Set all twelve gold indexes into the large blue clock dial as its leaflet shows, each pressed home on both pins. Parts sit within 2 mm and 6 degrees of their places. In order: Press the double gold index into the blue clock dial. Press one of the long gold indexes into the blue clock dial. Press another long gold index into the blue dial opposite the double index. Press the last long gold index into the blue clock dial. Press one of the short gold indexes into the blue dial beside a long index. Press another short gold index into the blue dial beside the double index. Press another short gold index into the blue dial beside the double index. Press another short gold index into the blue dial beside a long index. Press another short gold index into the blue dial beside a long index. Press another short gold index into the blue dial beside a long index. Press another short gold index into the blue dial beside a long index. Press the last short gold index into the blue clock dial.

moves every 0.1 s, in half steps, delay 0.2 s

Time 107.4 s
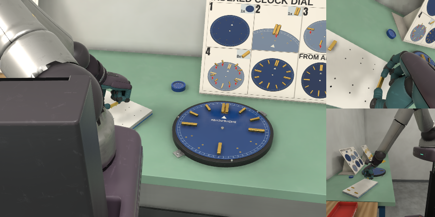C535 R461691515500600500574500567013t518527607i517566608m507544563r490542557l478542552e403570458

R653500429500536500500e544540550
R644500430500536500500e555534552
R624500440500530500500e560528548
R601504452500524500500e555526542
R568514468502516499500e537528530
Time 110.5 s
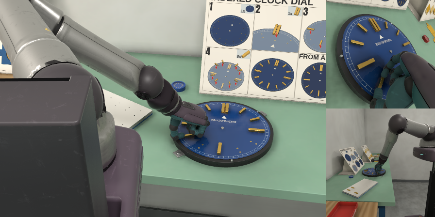C535 R508701494499600500594501534013t518527606i517566608m507545563r489543556l478542551e415595473

hold
R500498497t500509496i502490496
R500496497t500502500i500498500
R502492499t500498500i500502500
R502486499t499496500i499504500
R502480499t500494501i500505499
R500476500t500498500i500502500m500499502r500499502l500499501
R498470501500498500500m500499506r500499504l501499504
R494466505t499501499l501497504
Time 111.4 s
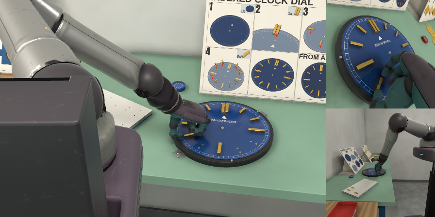C535 R508699494500600500594500534020t518523607i517571607m507545563r489543556l478542551e415591473

R477466516500494500500m500500506r500499506l501499505
R457472533500488500500m500500505
R431482555500482500500m500500504r500499505l500500503
R409490573502476499500m500500503
R390494587502472499500l500500502
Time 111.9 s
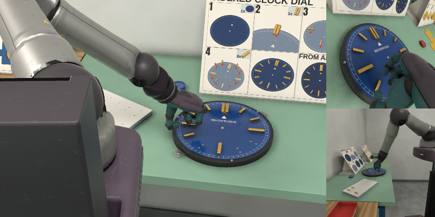C535 R504693496500600500593500537018t517524606i517570608m507544571r490541563l478540557e414583471

R376498595500468500500
R371498601501468502500l501500501e553420494
R373498604501468502500e568434505
R373496604501468502500
R375496603500468500500
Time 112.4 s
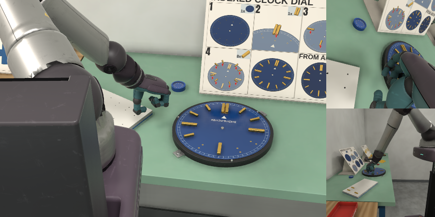C535 R481692515500600500583500556018t517524606i517570608m507544574r490540566l478539559e416570467

R379498595500468500500
R386504588501470502500e523516518
R406514571501476502500
R427520556501482502500
R454524536501488502500
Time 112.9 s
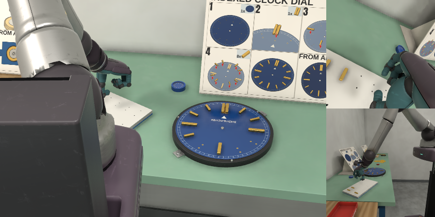C535 R454692537500600500568500574018t517524606i517570608m507544574r490540566l479539559e428565470

R475524520
R489522508
R497516502
R500510500
hold
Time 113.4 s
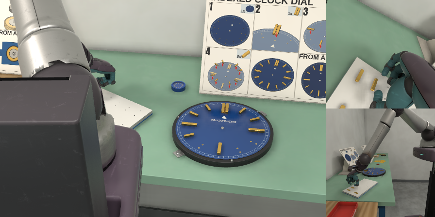C535 R443697545500600500561500579018t517524606i517570608m507544574r490540566l479539559e428571473

hold
hold
R503504498
R502512496
R502518499
R502520499
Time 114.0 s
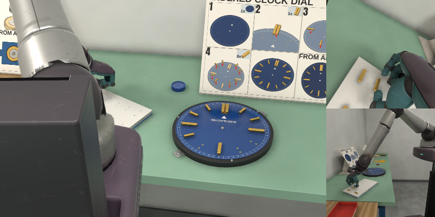C535 R443698545500600500561500579018t517524606i517570608m507544574r490540566l479539559e427572473

R502514499
R502508499t500505500i500495500
hold
Rt501504500i501495500
Rt500498500i500499500
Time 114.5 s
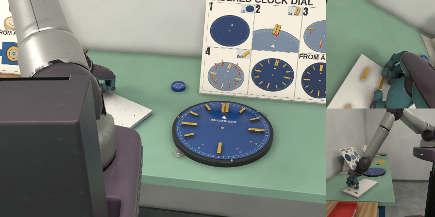C535 R443702546500600500561500579015t517526606i517568608m507544574r490540566l479539559e426576474

Rt500504498i501494497m500500499r500500499l500500499
Rt501510496i502489495m500500497r500500497l500500497
Rt502515494i503486493l501500497
Rm500500497r500500497
Rt501515494i502485493m500500497r500500497l501501498
R502498499t501515494m500500497l501500498
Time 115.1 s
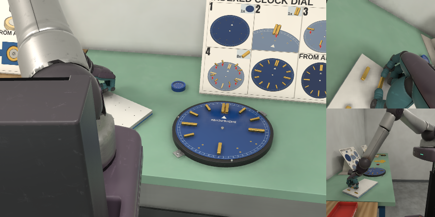C535 R443702546500600500561500579013t517527606i518566607m507544572r490540563l479539557e426576474

R502494499m500500497r500500497l500500498
R502488499m500500497l500500498
R502480499m500500497r500501497l500500498
R504464495
R507452493m500500497r500501498l500501498e507462485
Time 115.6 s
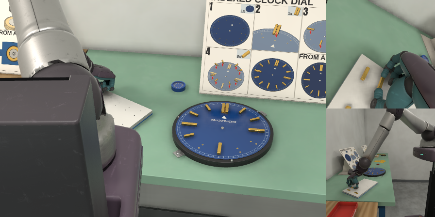C535 R443702546500600500561500579013t517527607i517566607m507544567r490540560l479540554e427575474

R522450479
R539458465
R565474443500502500500m500501499r500501499l500501499
R584488429
R587498425
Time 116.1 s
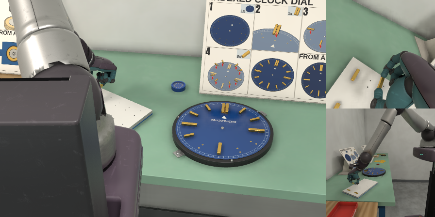C535 R446693543500600500561500579013t517527607i517566607m507544563r490541557l478541551e427567471

R578498431499502498500r500501499
R568494441e376588459
R566490448e413580469
R585494433500502500500
R608498414500502500500
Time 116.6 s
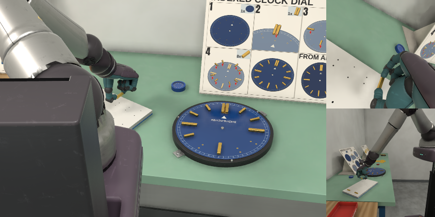C535 R462692529500600499562500579013t517527607i517566607m507545563r490542556l478542550e405576462

R625498397502504499500
R632498390
R634498388
R634498388501502502500
R625498397
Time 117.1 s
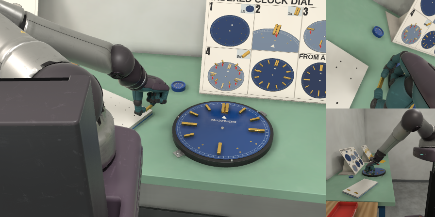C535 R487692508501600500563500577013t517527607i517566607m507545563r490543556l478542550e399600464

R614500405500504500500e585546557
R591502422e584530548
R569504438500502500500
R543512457
R524520475
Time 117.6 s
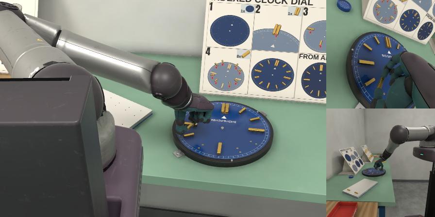C535 R510692489500600500565500576013t517527607i517566607m507545563r490543556l478542550e413609473

R508528487
R502530496
R500526497
R500520497
R500512497
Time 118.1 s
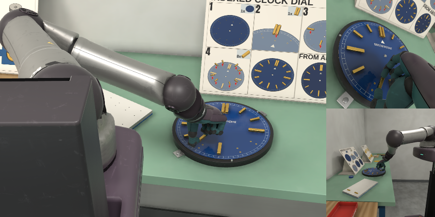C535 R515697484500600500565500576013t517527607i517566607m507545563r490543556l478542550e420615476

hold
hold
hold
hold
R500500497
R499502498500502500500
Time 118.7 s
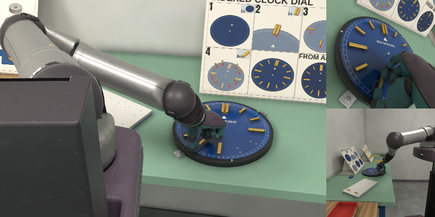C535 R515699484500600500565500576013t517527607i517566607m507545563r490543556l478542550e420617476

R499504498
R499506498
R499506498
R500506497
R500506497
R502506499
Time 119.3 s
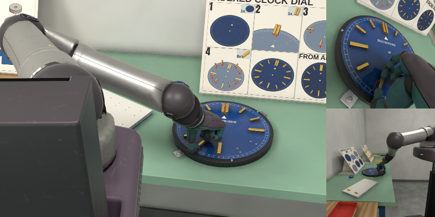C535 R515700484500600500566500576013t517527607i517566607m507545563r490543556l478542550e419617475

R502506499t501516492i503485494
R502506499
R502506499
R502500499
hold
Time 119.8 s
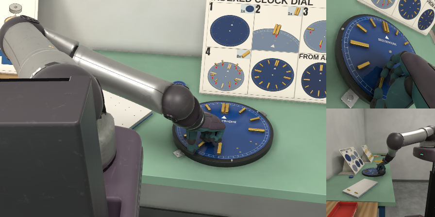C535 R515701484500600500566500575013t518527606i518566608m507545563r490543556l478542550e419618475

hold
R500500500
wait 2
R500498500t500509496i501491496
R500496500t500501500i500499500
R502492499t500498500i500502500
R502486499t500495501i500504500
R500482497t499493501i499507500m500499502r500499502l500499501
R500476497t499498500i499503500m500499506r500499504l500499503
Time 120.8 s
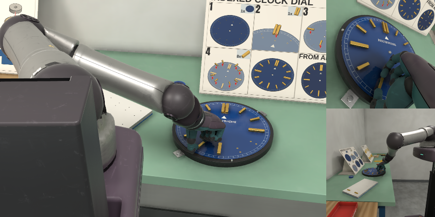C535 R515700484500600500565500576015t518526607i518567608m507545563r490543556l478542550e419617475

R498470497i499501499r500498507l501498506
R494464502t500502499m500500506r500499506l500500504
R481466508m500500506l500500502
R467474519r500500502l500500502
R440482533r500500502
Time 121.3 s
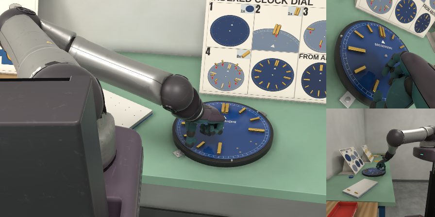C535 R514694484500600500565500576019t517523607i517571608m507544570r490540563l478540556e418613475

R415490549500498500500m500500501r500500502
R388496564r500500502l500500502
R372500575
R361498584500498500500l501500501
R353498587500496500500l501499501
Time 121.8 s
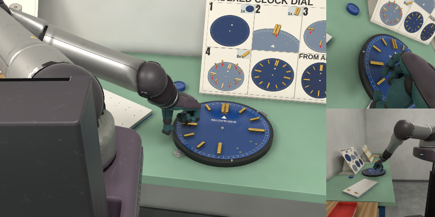C535 R498691494500600500565500576019t517523607i517571607m507544574r490540566l478540558e405603468

R351496588
R353498587500496500500
R356498584e523394484
R357500581501496502500e554392506
R358500580503496500500
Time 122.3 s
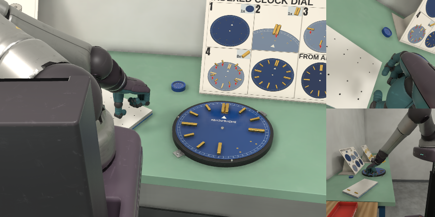C535 R463692514500600499563500577019t517523607i517571607m507544574r490540566l479539560e395580455

R361500578
R371500574500496500500
R386500568e559488537
R413506553e529512526
R437516536e507528520
